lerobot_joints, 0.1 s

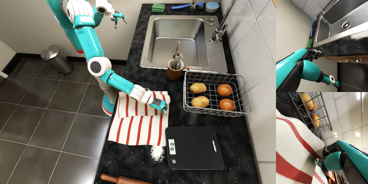R joints -22 41 49 52 60 -11 -29, 124 -601 31, 9 -46 -88, 62 -66 41, 0, tips 10 21 82, 15 30 82, 2 31 83, -8 28 81, -18 47 72. L joints 17 -2 -53 129 -21 -115 42, 253 -25 129, 0 0 -100, -100 0 0, 63, tips 10 8 81, 14 -69 82, 3 -70 83, -8 -70 80, -19 -69 68. Torso joints 449. Camera -58 -731 625, 21 43 -88, 81 -58 -9
{"right_j1.pos": -22.1, "right_j2.pos": 41.2, "right_j3.pos": 49.1, "right_j4.pos": 52.2, "right_j5.pos": 60.3, "right_j6.pos": -11.1, "right_j7.pos": -28.6, "right_grip.pos": 0, "right_thumb_x.pos": 10.1, "right_thumb_y.pos": 21.3, "right_thumb_z.pos": 81.9, "right_index_x.pos": 14.6, "right_index_y.pos": 30.3, "right_index_z.pos": 81.6, "right_middle_x.pos": 2.3, "right_middle_y.pos": 30.6, "right_middle_z.pos": 83.4, "right_ring_x.pos": -8.2, "right_ring_y.pos": 28.2, "right_ring_z.pos": 80.5, "right_little_x.pos": -18.3, "right_little_y.pos": 47.4, "right_little_z.pos": 71.7, "left_j1.pos": 17.3, "left_j2.pos": -2.2, "left_j3.pos": -53.3, "left_j4.pos": 128.8, "left_j5.pos": -21.2, "left_j6.pos": -115.0, "left_j7.pos": 41.5, "left_grip.pos": 100, "left_thumb_x.pos": 9.9, "left_thumb_y.pos": 7.6, "left_thumb_z.pos": 81.3, "left_index_x.pos": 13.9, "left_index_y.pos": -69.4, "left_index_z.pos": 82.1, "left_middle_x.pos": 2.7, "left_middle_y.pos": -69.7, "left_middle_z.pos": 82.7, "left_ring_x.pos": -8.3, "left_ring_y.pos": -70.3, "left_ring_z.pos": 80.2, "left_little_x.pos": -18.6, "left_little_y.pos": -68.6, "left_little_z.pos": 67.6, "t1.pos": 449.2}

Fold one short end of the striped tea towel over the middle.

{"right_j1.pos": -21.5, "right_j2.pos": 40.9, "right_j3.pos": 49.7, "right_j4.pos": 52.5, "right_j5.pos": 58.6, "right_j6.pos": -11.7, "right_j7.pos": -28.1, "right_grip.pos": 0, "right_thumb_x.pos": 10.7, "right_thumb_y.pos": 30.2, "right_thumb_z.pos": 79.2, "right_index_x.pos": 13.6, "right_index_y.pos": 26.6, "right_index_z.pos": 79.9, "right_middle_x.pos": 2.9, "right_middle_y.pos": 27.0, "right_middle_z.pos": 81.5, "right_ring_x.pos": -8.2, "right_ring_y.pos": 28.1, "right_ring_z.pos": 80.5, "right_little_x.pos": -18.2, "right_little_y.pos": 47.3, "right_little_z.pos": 71.7, "left_j1.pos": 17.3, "left_j2.pos": -2.2, "left_j3.pos": -53.3, "left_j4.pos": 128.8, "left_j5.pos": -21.2, "left_j6.pos": -115.0, "left_j7.pos": 41.5, "left_grip.pos": 100, "left_thumb_x.pos": 10.0, "left_thumb_y.pos": 7.6, "left_thumb_z.pos": 81.3, "left_index_x.pos": 13.9, "left_index_y.pos": -69.4, "left_index_z.pos": 82.1, "left_middle_x.pos": 2.7, "left_middle_y.pos": -69.7, "left_middle_z.pos": 82.7, "left_ring_x.pos": -8.3, "left_ring_y.pos": -70.3, "left_ring_z.pos": 80.2, "left_little_x.pos": -18.6, "left_little_y.pos": -68.6, "left_little_z.pos": 67.6, "t1.pos": 449.2}
